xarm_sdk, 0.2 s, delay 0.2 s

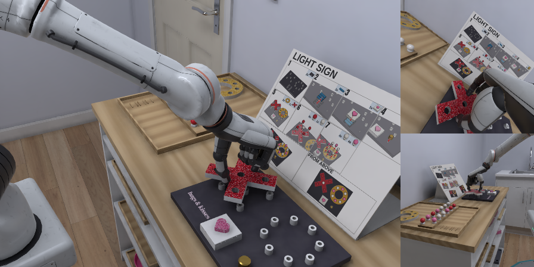R 560 -238 70, 2 0 -100, 99 -16 2, 37, tips 22 26 177, 21 106 178, 9 63 89, -14 61 79, -31 59 72. Base. Camera 51 -742 639, 51 67 -54, 79 -61 0
arm.set_servo_cartesian([560.3, -237.9, 70.2, 178.7, -0.3, 80.5])
arm.set_gripper_position(232)
arm.move_thumb(22.1, 26.5, 176.8)
arm.move_index(21.3, 106.4, 178.2)
arm.move_middle(9.0, 63.5, 89.2)
arm.move_ring(-14.3, 61.5, 79.0)
arm.move_little(-31.4, 59.1, 72.0)
base.move(0.0, 0.0, 0.0)

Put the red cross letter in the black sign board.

arm.set_servo_cartesian([559.2, -258.6, 63.6, 178.7, 0.1, 80.4])
arm.set_gripper_position(140)
arm.move_thumb(22.5, 41.7, 174.6)
arm.move_index(22.8, 91.0, 175.9)
arm.move_middle(9.1, 63.5, 89.2)
arm.move_ring(-14.5, 61.8, 78.6)
arm.move_little(-30.1, 59.1, 72.7)
base.move(0.0, -0.1, 0.0)
